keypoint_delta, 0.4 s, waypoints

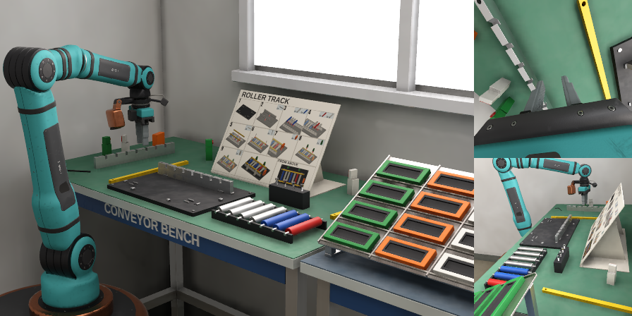R -335 604 2558, 1 100 0, 53 -1 -85, 34. Base. Camera 1508, 0 25 97, 100 1 0

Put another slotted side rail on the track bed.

R467510550495499493502501509
